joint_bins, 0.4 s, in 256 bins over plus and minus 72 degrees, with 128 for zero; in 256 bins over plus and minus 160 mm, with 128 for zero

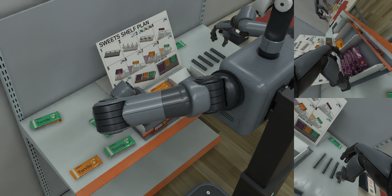R joints -21 70 -1 130 40 -55 39, 468 -372 154, 0 0 -100, 100 0 0, 42, tips 17 17 124, 26 76 125, 6 76 125, -13 40 67. L joints 57 84 -96 110 -54 18 94, 446 189 81, 23 4 -97, -15 99 0, 34, tips 17 -11 112, 27 -81 113, 6 -43 74, -13 -40 66. Torso joints 797. Base. Camera -307 838 1194, 50 -47 -73, -66 -75 3

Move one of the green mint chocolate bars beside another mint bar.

128 128 128 128 128 128 128 113 128 128 128 128 128 128 128 128 128 128 128 128 92 150 146 144 154 97 134 91 128 128 128 128 128 128 128 128 128 128 128 128 128 128 128 128
